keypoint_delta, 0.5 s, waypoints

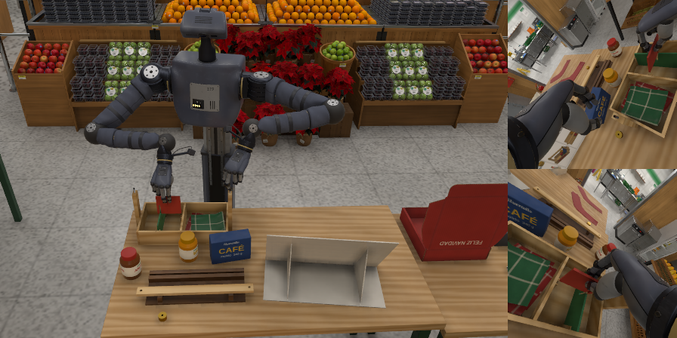R -312 1073 1374, -1 100 -7, -4 -7 -100, 0, tips 15 38 123, 24 51 125, 8 52 125, -10 43 56, -22 41 51. L -56 977 1353, 0 100 0, 55 0 83, 26, tips 15 -26 125, 24 -67 126, 6 -67 126, -10 -40 66, -22 -39 60. Base. Camera 1231, 1 56 83, 100 -2 0

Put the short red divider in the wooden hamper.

R501524499499501502498501502t507538478i493479488m496483490r500500500l501499501 L500500500498500496503500504t500500500m500500500r500500500l500500500 B500500500
